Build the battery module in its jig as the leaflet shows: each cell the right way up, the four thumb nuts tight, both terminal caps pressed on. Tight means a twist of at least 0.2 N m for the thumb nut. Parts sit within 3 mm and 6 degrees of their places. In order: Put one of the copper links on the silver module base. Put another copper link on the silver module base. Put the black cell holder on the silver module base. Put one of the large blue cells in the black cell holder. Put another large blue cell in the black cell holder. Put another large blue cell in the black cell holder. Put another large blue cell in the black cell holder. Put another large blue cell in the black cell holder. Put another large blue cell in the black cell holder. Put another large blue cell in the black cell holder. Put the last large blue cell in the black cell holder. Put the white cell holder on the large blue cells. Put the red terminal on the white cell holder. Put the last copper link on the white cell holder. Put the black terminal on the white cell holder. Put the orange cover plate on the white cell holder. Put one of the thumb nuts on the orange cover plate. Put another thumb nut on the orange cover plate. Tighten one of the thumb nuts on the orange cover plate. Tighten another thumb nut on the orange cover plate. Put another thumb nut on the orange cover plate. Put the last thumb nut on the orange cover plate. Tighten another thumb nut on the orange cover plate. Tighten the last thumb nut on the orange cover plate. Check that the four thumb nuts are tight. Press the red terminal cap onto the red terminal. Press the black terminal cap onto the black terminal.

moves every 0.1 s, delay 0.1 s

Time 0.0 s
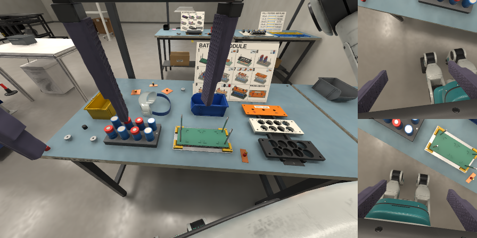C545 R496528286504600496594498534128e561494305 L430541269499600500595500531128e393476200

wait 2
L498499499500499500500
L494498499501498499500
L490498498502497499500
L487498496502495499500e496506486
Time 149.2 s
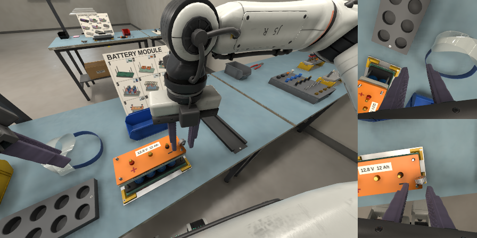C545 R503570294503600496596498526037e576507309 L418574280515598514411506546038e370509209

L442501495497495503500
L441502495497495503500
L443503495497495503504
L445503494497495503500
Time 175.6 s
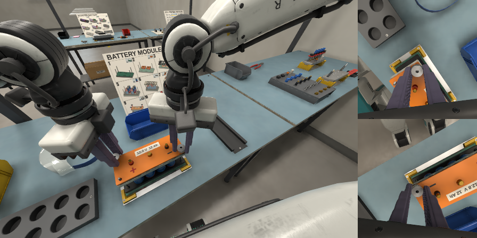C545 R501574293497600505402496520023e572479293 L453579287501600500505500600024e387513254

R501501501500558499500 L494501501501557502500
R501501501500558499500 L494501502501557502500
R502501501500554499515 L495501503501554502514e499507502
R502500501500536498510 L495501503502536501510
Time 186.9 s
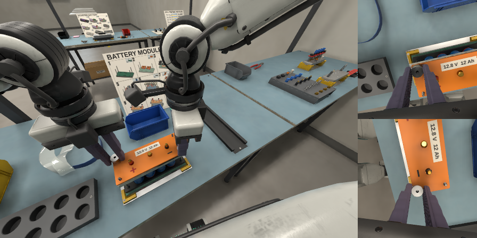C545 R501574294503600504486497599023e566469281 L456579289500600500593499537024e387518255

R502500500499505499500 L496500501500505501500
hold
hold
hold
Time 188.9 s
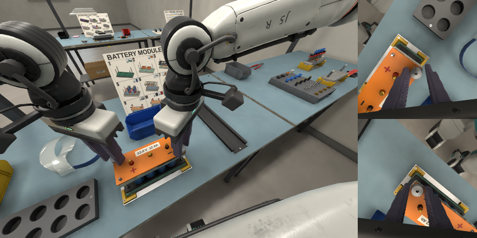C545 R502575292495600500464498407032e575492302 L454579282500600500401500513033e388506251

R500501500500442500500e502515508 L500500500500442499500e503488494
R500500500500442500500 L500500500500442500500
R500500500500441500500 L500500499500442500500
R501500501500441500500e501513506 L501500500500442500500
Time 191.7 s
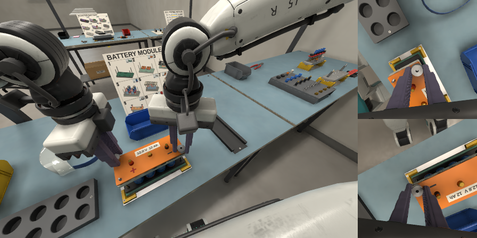C545 R501575293498600505401497517023e572483295 L453579286501600499494501600024e387513253

R501501500500558499500e489478479 L493500501501558502500
R501501500500558499500 L494500502502557502500
R501501500500558499500 L494500502502557502500
R501500500500554499515 L495500502502554502514
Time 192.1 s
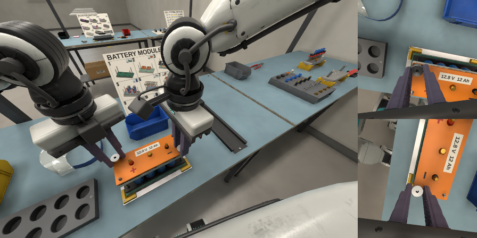C545 R501575294502600504451497587023e569474287 L455579288501600500573500568024e387517255

R501500500500536499510 L495500503501536502510
R502500499500517499500 L496500503501517501500
hold
hold
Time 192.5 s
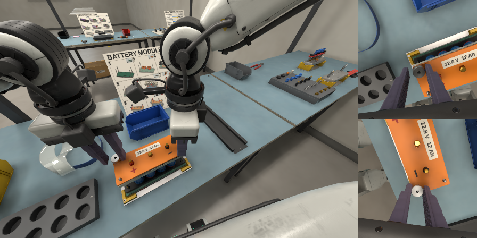C545 R502575294504600503494497600029e565469280 L455579289500600500596500529034e387520255

R500500500500500500500 L500500500
hold
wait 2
R500500500500476500500 L500500500500477500500e500493498
R500500500500453500500 L500500500500454500500
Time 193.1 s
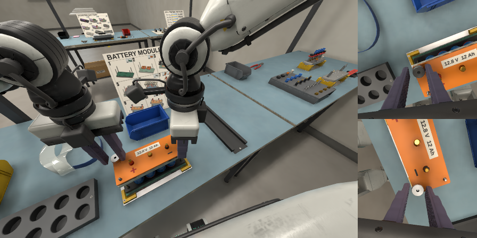C545 R502575294504600503494497600033e565469280 L455579289500600501596500529034e387520256

R500501500500446500500 L501500500500446500500
R499500500500446500500 L500500500500445500500
R499500500500445500500 L500499500500445499500e500490496
R500500501501445500500 L500500500500445499500
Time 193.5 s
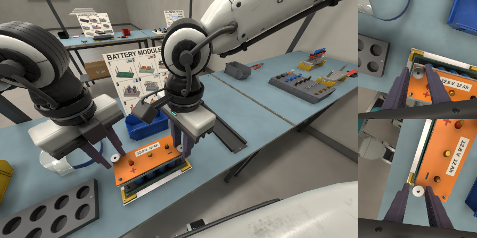C545 R501575293501600505427497568033e570476289 L453579288499600500549500587034e387516255

R501500501501445500500 L500500500500445500500
R501500501500445500500 L500500500500445500500e501490497
R500500500500446500500 L500500500500445499500
R499500500500446500500e503514511 L500500500500445499500e501489496
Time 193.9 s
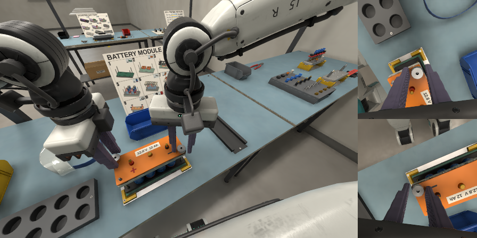C545 R502575293497600504401497490033e574485297 L452579285499600500468500595034e388512253

R500500499500445500500 L499500500500446500500
R500500499500445500500 L500500500500446500500
R500500500500445500500 L501500500500445500500e502489496
R499500500500445500500e501514508 L500500500500445500500
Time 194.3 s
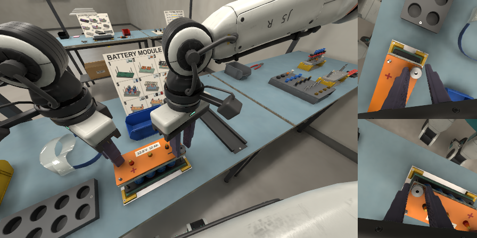C545 R502575292495600501441497419033e575492302 L453579282500600500408500540034e388508252

R499500499500445500500 L500500500500445500500
R500500500500445500500 L500500500500445499500
R500501500500446500500e501513507 L500500500500445499500e503488495
R500500501500446500500 L500500500500445500500
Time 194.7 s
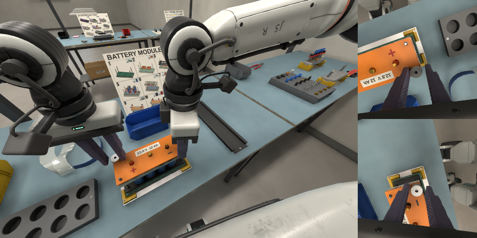C545 R503575292496600496521497402033e576499306 L456579282501600500409501458034e389503250

R501500500500445500500 L500500500500446500500
R501501500500445500500e501512505 L500500501500446500500
R500501500500445500500 L500500500500445500500
R500500500500449500479 L500500499500449500479e507485495
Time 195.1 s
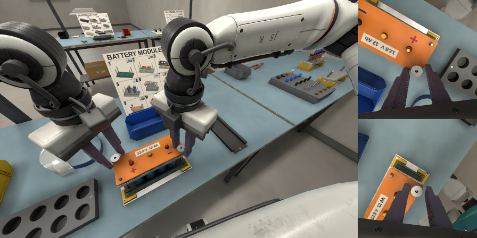C545 R503575293499600495581498441033e576504308 L459579283501600501461501408034e391497248

R500500500500469500500 L500500500500469500500
R501500500500489500500 L500500500500489499500
L500500500
hold
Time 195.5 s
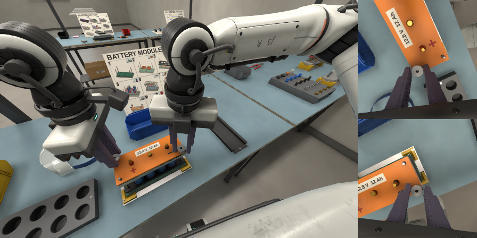C545 R503575294501600495600499497024e576508310 L460579285501600501520501402024e393493247

hold
R501500500500505499500 L499500501500504501500
R501500500500524499500 L499500501500524501500
R501499500500544499500e499487495 L499499501500545501500
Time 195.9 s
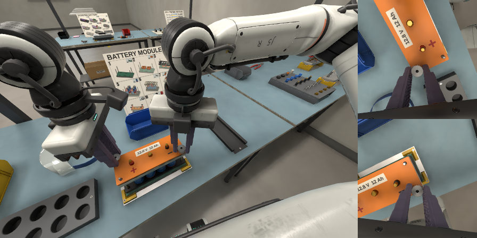C545 R503575294501600495600498497023e576508310 L460579285501600501519501402024e393494247

R501500500500554499500 L499499500500553501500
R501500500500556499500 L499499500500555501500
R501500500500556499500e499485493 L499500499500555500500e496511503
R500500501499556500500 L498500499500555500500
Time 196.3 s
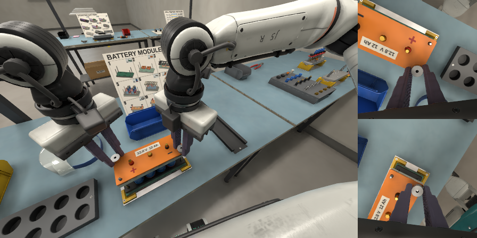C545 R503575293498600495577498436023e576503308 L459579283501600501455501411024e391499249

R500500501499555500500 L498500499500555501500
R500500500500555499500e498483492 L498500498500555501500
R500500500500556499500 L498500498500556501500
R500500500500556499500 L497501498500556501500
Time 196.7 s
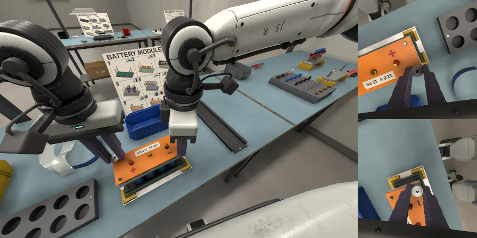C545 R502575292495600498494497400023e575496304 L456579282501600500401501483024e389504251

R500500500500555500500 L497501498500555501500e497509502
R500499501500555500500 L496500498500555501500
R500500501500556500500e496482488 L496500498500556502500
R500500501500556499500 L495500499500556502500
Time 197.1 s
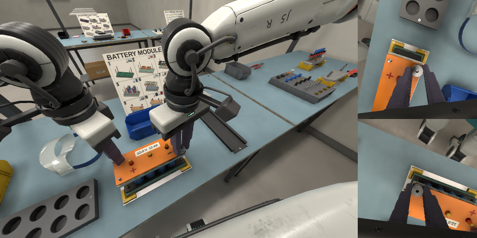C545 R502575292494600502422497438023e574490301 L453579284502600500422501562024e388509252

R501500501500555499500 L495500499500556502500
R501500501500555500500e495481485 L495500500500555502500e500507501
R501500501500556499500 L495500500500555502500e500505502
R501500501500556499500 L495500500501556502500
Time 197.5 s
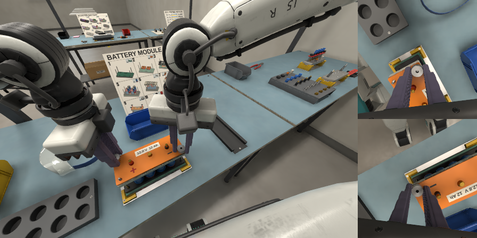C545 R501575293497600505401497517023e572482295 L453579286501600500495500600024e387514254

R500500500500556499500 L496500500501556502500
R500500500500556499500 L499500499501556501500
R500500500500556500500 L500500498500557501500e499507502
R500499500500552500500 L499500498499553501500
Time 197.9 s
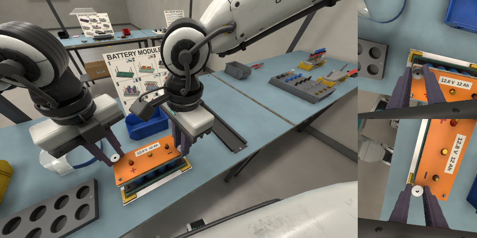C545 R501575293502600504447498585024e568474287 L454579289500600501570499571024e387518255

R500499500500532500500 L499500498499533501500
R499499500500512500500
L498500498500503501500
hold
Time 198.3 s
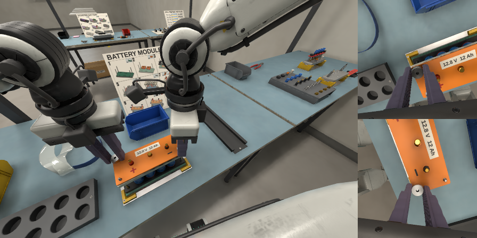C545 R502575294504600503493498600023e565470282 L456579290500600501596500529024e387519256

R499499500500500500514 L498500498499501500514
R499499500500500500510 L498500498499501500509
hold
hold
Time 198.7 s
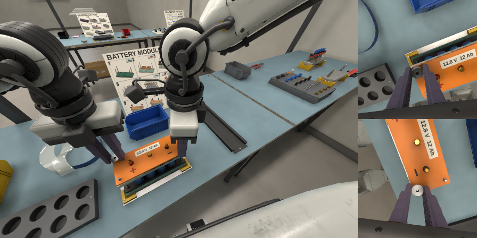C545 R502575294504600503494498600023e565470282 L456579290500600501596499528024e387520255

R500500500
hold
R501499500 L501498500
R501490499 L500490501
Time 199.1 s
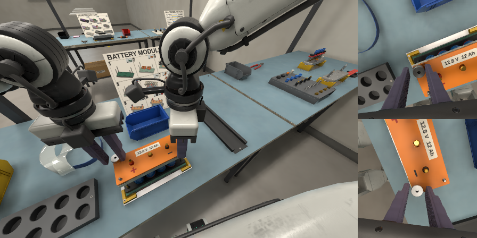C545 R502575294504600503494498600033e566470282 L455579289500600501596500528033e387520255

R503481501500499500500 L498482500500499500500
R514480515500493500500 L486486489500492498504
R528484529500486500500 L472496478500484496500
R535492537500482500500e541521513 L464505471499480495500
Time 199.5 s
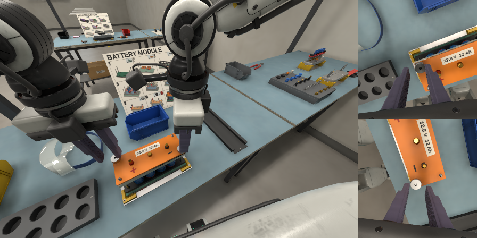C545 R504568297504600503490498599033e571470281 L452574288501600501594499533033e385518252

R538499539500481499500e543533521 L463510469499479495503
R536503540501481499500e541540524 L463513468498478495500
R534504540501481499500e534540519 L463514467497478494500
R535503541501480499500e530539514 L462514466497479494500
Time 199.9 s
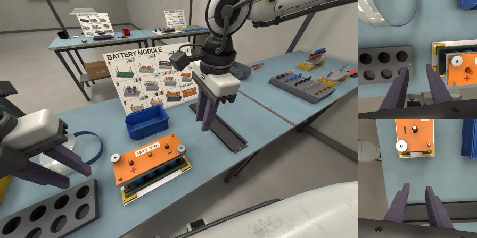C545 R518566311503600503466498594033e590483289 L438576276508600502582493557037e370524227

R537503541501480499500e525532508 L461514466496479495500
R537503541501481499500 L462515469496479495500
R534503540501482499500 L461516471496479495503
R527502532500486499500 L460515471495479495500
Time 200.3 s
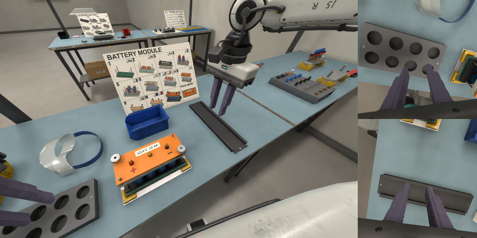C545 R535568331501600505437497578033e602497293 L418584259518598502554489583036e367531193

R519501522500490499500 L460514470494479495504
R509501512501494499500 L462514469494480495500e522507452
R502500504 L463513468494480495500e522507460
R500500500501500500500 L463514468494480495500e522504465
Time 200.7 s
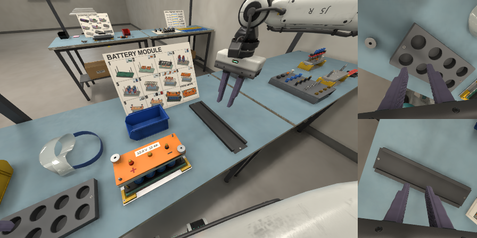C545 R544568341501600504425498566033e603501293 L400591245526597502524492597040e375534168

L463515469494481496500e519500473
R500500500 L470512476495485497500e513499483
L480508484496490498500e507499491
L490504492498495499500e503500497
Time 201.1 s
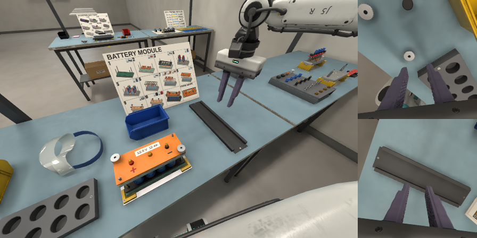C545 R544568341501600505425497566033e604501293 L385597231533594503496499600040e384535155

hold
hold
hold
L500500500
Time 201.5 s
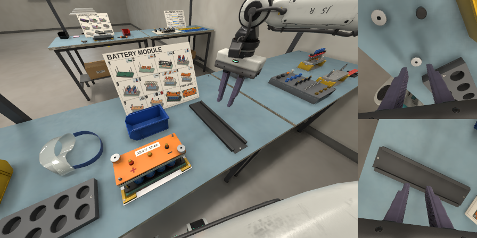C545 R544568341501600505425497566033e604501293 L382598228534594502491501600040e385536154

L500502500
L500508500499500501500
L499515500
L499515500
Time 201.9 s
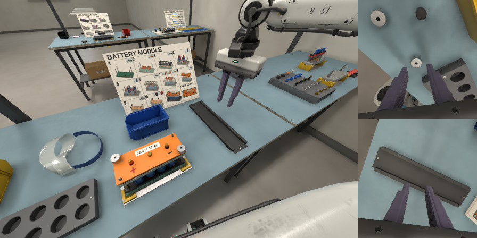C545 R544568341501600505425497566033e604501293 L382599228533594502491501600040e385535155

L499510501
L500505501
hold
hold
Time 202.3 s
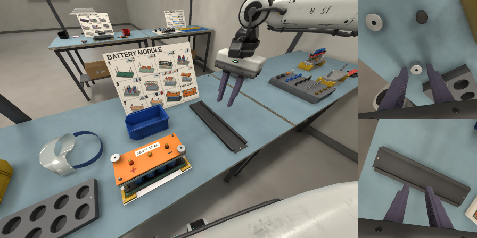C545 R544568341501600505425497566033e604501293 L382604229533594501491502600040e384535155

L500500500500500500475
hold
hold
hold
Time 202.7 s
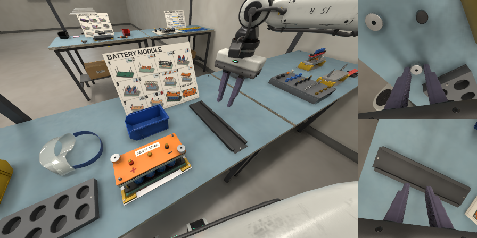C545 R544568341501600505425497566033e604501293 L382604229533594501491502600024e384535155

L500498500
L500488500
L504478501
L517473511
